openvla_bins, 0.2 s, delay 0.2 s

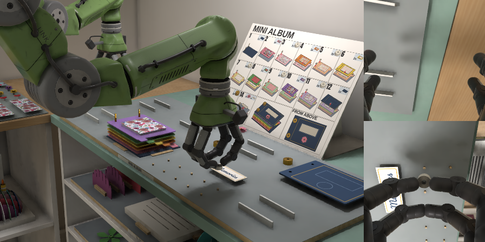R 63 88 1035, 0 95 32, -82 18 -54, 10, tips 18 -13 131, 18 13 131, -18 6 130, -18 -6 130. L -212 -125 1581, 0 95 32, -68 -24 70, 122, tips 18 69 147, 18 -69 147, -18 -69 147, -18 69 147. Base. Camera 1277, 1 -95 -32

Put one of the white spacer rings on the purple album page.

107 114 151 128 128 128 0 128 128 128 128 128 128 128 128 128 128 128 128 128 128 128 128 128 128 244 128 128 128 128 128 128 128 128 128 128 128 128 128 128 128
